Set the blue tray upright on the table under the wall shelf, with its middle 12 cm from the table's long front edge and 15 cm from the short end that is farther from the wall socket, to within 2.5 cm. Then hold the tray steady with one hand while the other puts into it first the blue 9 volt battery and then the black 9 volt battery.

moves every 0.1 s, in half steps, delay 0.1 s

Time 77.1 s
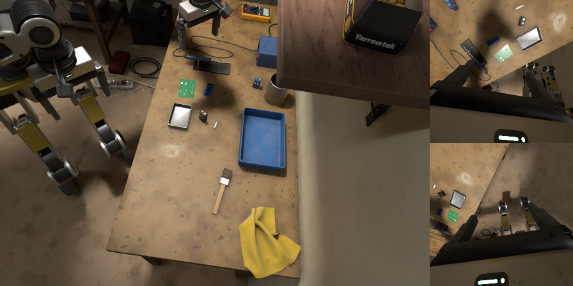C561 R430634344500600500421500439110e366595314 L495645417500600500421500439110e462603480

hold
L504502498499498499500
L520510496496490499500
L545526493491478495500e510530495
L573546486487466491500e517552491
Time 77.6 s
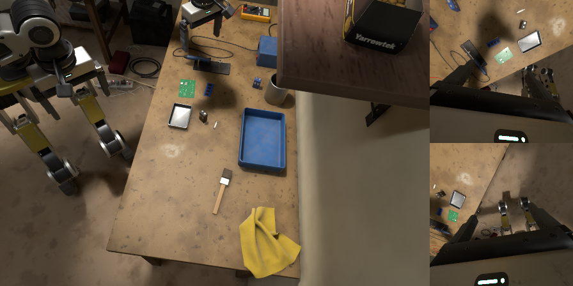C561 R429634344500600500421500439110e366595314 L498646417501600498424499435110e462603480

L595562480483456486500e522564482
L609578473481450485500e524570471
L616594466484446482500e530576456
L617600459488448478500e529572442
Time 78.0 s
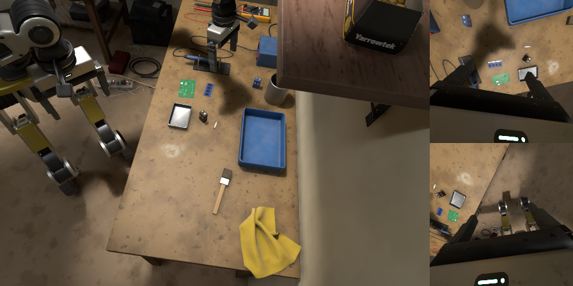C561 R429633344500600500421500439110e366595314 L519661412513598488450496414110e467617476

L610594449492454476500e529564431
L596584444496462475500e526552425
L580566441499470472500e520540426
L563548444500480473500e515528434
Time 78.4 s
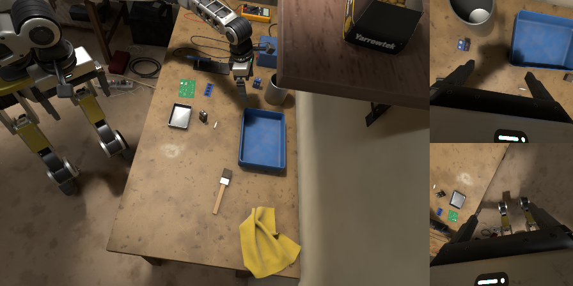C561 R430634344500600500421500439110e366595314 L541680402532594490479497402110e473631461

L548530452499486477500e511520447
L533516465499492483500e506512464
L516504482
L504500496500500494500
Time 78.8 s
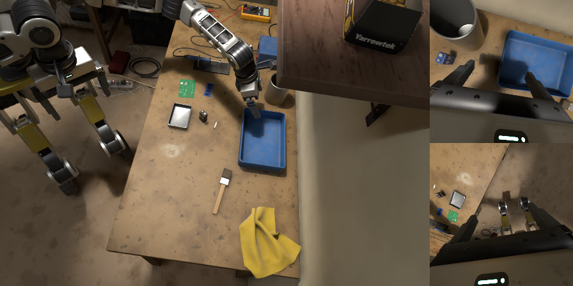C561 R430634344500600500421500439110e366595314 L550686393546589494487500401110e476636449

L501500499500500497500
hold
L500500500
L500504500500500500460
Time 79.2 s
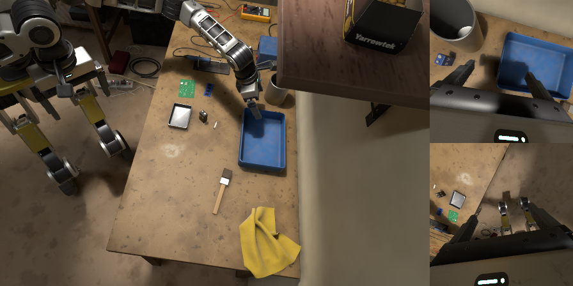C561 R430634344500600500421500439110e366595314 L550686392547588494488500401110e476636449

L503514500500500500460
L507530498500500500460
L511548500500500500472
L514556499
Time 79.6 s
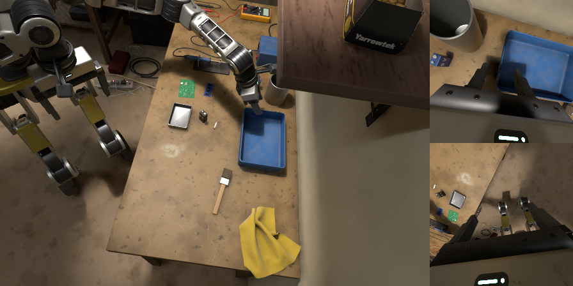C561 R429634344500600500421500439110e366595314 L551691392547588494488500401043e476637448

L513552498
L510536498
L504522498
L503512500
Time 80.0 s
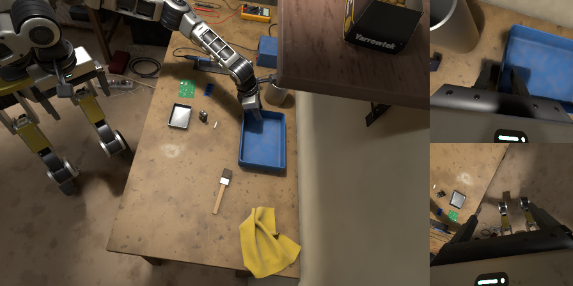C561 R430634344500600500421500439110e366595314 L554700392547588494488500401042e475641443

hold
hold
L500498500500500500460
L500498500500500500460
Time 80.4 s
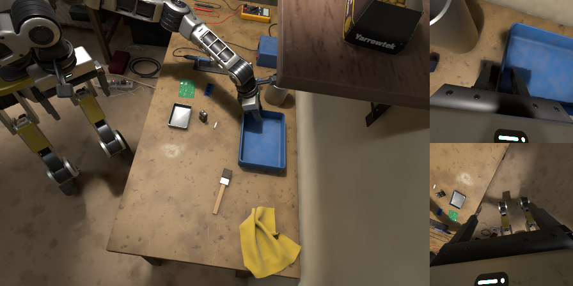C561 R429634344500600500421500439110e366595314 L554701392547588494488500401042e475642442

L500500500500500500466
L500500500
hold
L500492500
L500482500
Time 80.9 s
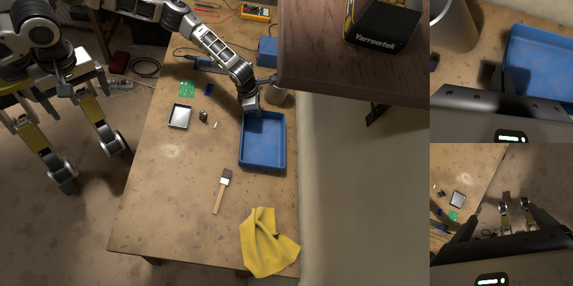C561 R429634344500600500421500439110e366595314 L554701392547588494488500401003e475642442

L500468500
L500462500
L500470500
L500484500
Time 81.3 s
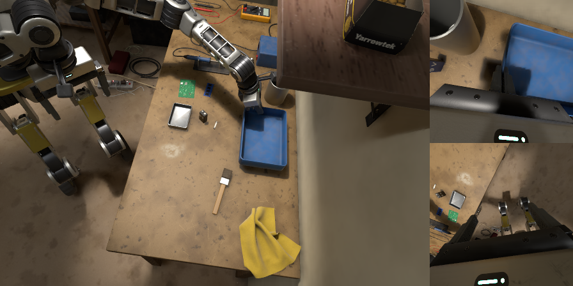C561 R429634344500600500421500439110e366595314 L554696392547588495488500401003e475640444

hold
hold
hold
L496488496
L487476491
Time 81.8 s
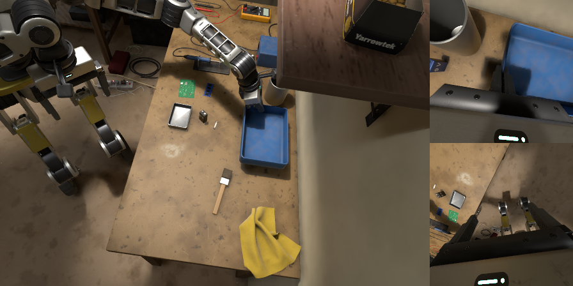C561 R430634344500600500421500439110e366595314 L554694392547588495488500401003e476639444

L467470474497502500500
R500500500500500500460 L443474455
R503508491500500500460 L424484443500504500500
R506516479499498499460 L416494435500508500500e500500497
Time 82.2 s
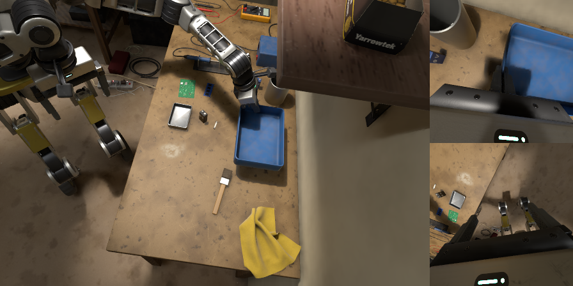C561 R430634344500600500421500439096e366595314 L547689387547588493487500401003e476638446

R513532457496494493472 L411498431499508501500
R518546440492488488500 L411498431499508501500
R521554427487484482500 L410500432500508500500
R525558420484480479500 L413500432500508500500
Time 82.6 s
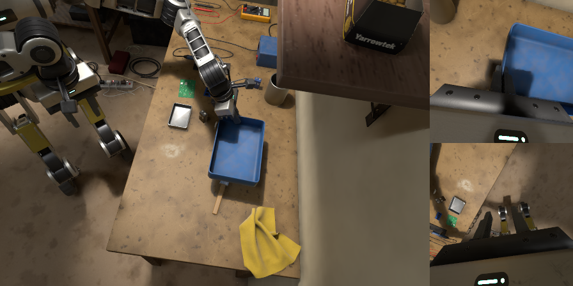C561 R432640336505600497424502435042e364598311 L528688373546588491481500402003e475639444

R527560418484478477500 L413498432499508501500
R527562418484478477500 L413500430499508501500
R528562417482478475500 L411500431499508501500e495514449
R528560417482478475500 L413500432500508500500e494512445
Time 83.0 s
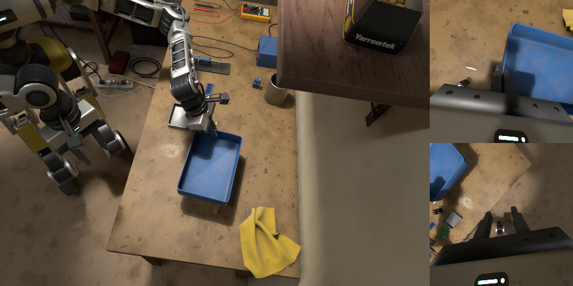C561 R438653318522597487435505424042e357606304 L510688358546588489476500403003e475644435

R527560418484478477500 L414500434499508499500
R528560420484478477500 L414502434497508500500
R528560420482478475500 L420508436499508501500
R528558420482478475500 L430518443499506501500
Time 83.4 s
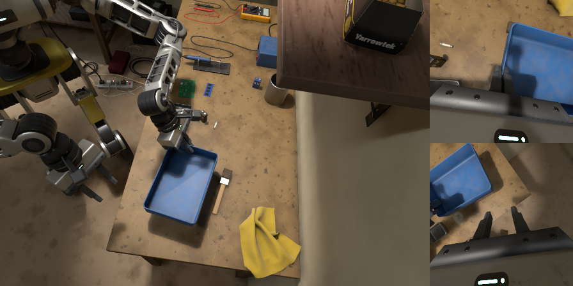C561 R444666301541589481450505413042e350616299 L491688343545588486470500405003e472647423

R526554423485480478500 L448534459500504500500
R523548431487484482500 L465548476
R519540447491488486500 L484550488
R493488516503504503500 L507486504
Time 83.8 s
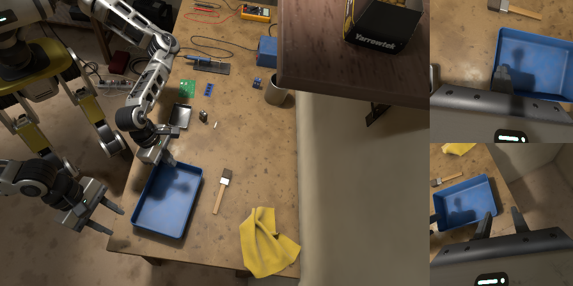C561 R449678284557579479464501407042e346625298 L479694334545588484467500405000e467652413

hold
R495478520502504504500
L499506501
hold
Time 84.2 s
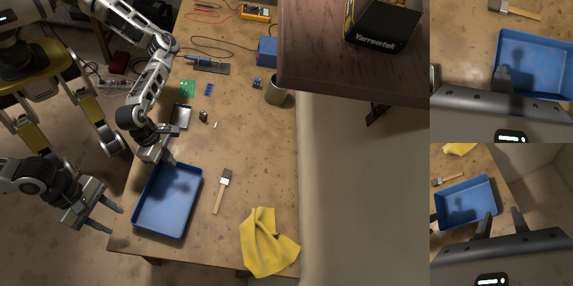C561 R448677287556580479463501407042e346624298 L480692335545588484467499405000e468652414

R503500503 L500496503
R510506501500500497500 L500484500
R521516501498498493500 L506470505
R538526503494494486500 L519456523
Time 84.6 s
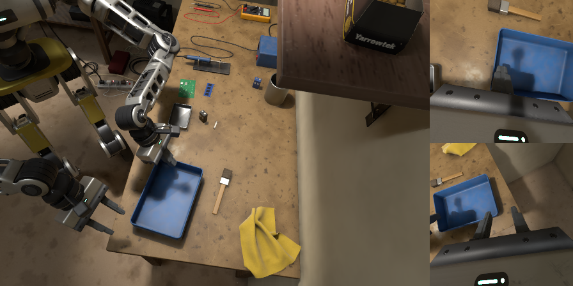C561 R450677286556580479463501407042e347625298 L480691335545588484467500405000e468651414

R552536502492492479500 L536456547500500500540
R559546501489490474500 L552472567500500500540
R555554499488488472500 L562490580500500500536e524476585
R545558498492492479500 L567500587e519472594
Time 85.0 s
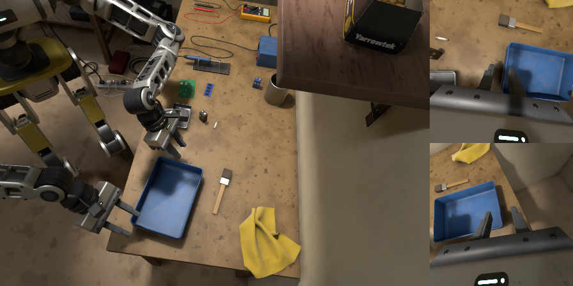C561 R460685287568570478468501405042e352632302 L487683344545588484467500406040e472648423

R534556496495496487500 L568504588
R524546495 L567502587
R515536495 L567502587
R510522495 L565504585
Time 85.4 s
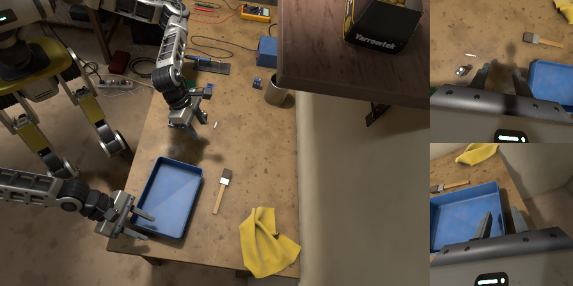C561 R468696286575562479473500404042e358640308 L501684362545588484467499406051e475642443

R507512498500500500460 L565506588
R504504498500500500460 L567506587
R501500499500500500473 L568504585500502500500
R500500500 L568504585
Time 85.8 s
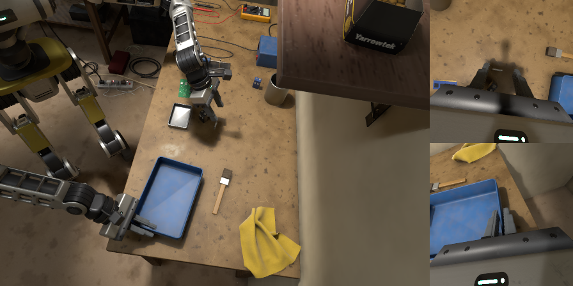C561 R469699286575562479473500404003e361642311 L516685381545588484467499406051e473634460

L567502587
L567502587
R500498500 L567504587
R499488499 L567504587
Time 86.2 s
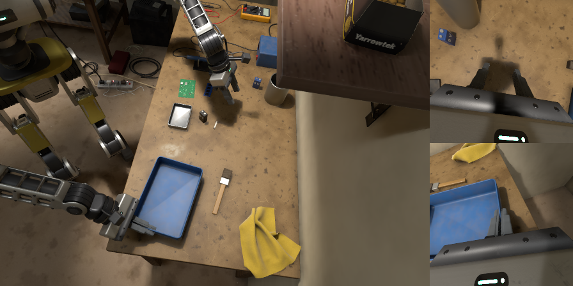C561 R469700285575562479473500404002e361642311 L530685400544588483466499406051e470626470

R491482495 L568504585
R480484487 L564502581503500500500
R471494481 L556502572
R475508485501500499500 L544502555
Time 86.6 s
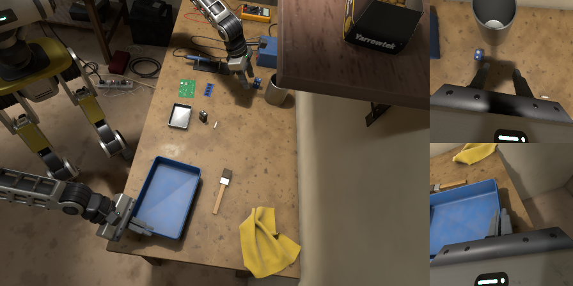C561 R467697284575562478473500404002e358640308 L544686418544588484466500406051e468621474

R486516492 L533502541
R494514497 L521502528
R499508499500500500525 L512500517
hold
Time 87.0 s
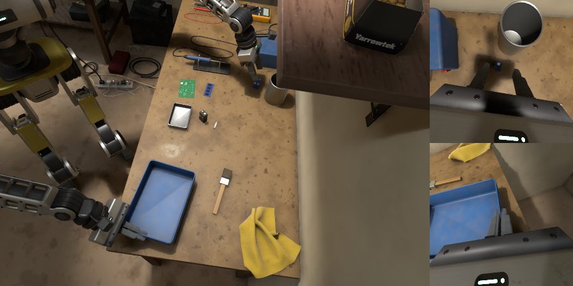C561 R464699282576562479473500404002e355641307 L552686428544588484466500406051e468622474

hold
hold
hold
hold
L501512499
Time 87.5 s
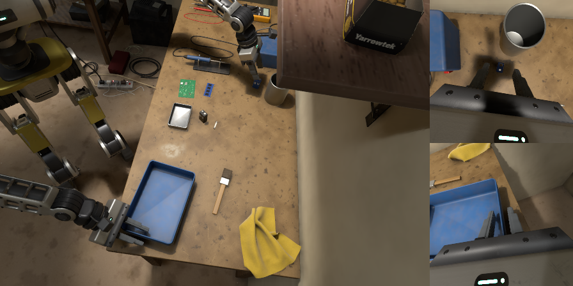C561 R464700282576562479473500404027e355642307 L552686429544588485466500406051e468622474

L506524497
L511542497
L513554498500498500500
L511554497
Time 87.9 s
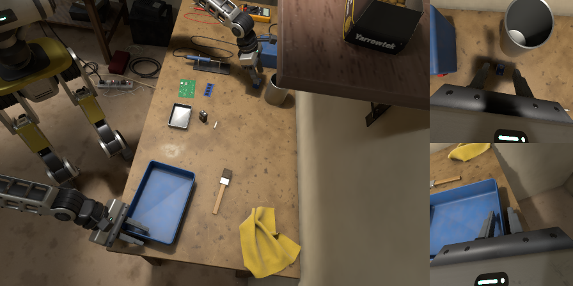C561 R464700282576562479473500404027e355642307 L554693428544588485466500406051e469625472

L511544497500498500500
L507528498
L504514498
hold
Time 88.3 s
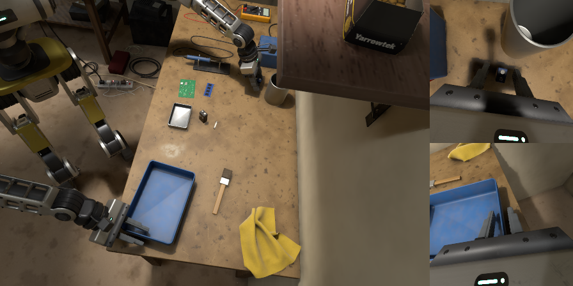C561 R464700282576562479473500404027e355642307 L556701428544588485467500405051e470631467

hold
R500500500500500500472 L500500500500500500460
L500500500500500500460
L500500500500500500460
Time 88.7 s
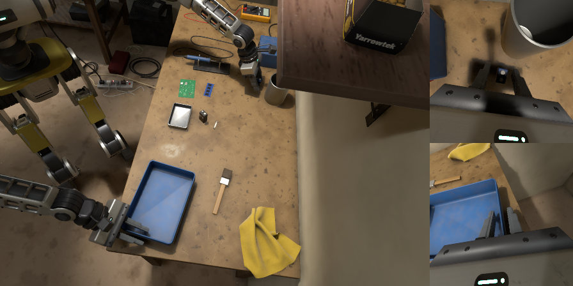C561 R464700282576562479473500404010e355642307 L556701428544588485467500405031e470632467

L499500499500500500483
hold
L500492500
L501480501
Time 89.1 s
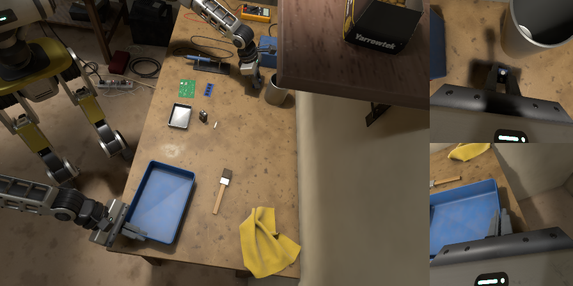C561 R464700282576562479473500404002e355642307 L556701427544588485467500405017e470632467

L503468500
L501464499
L500472500
L500486500
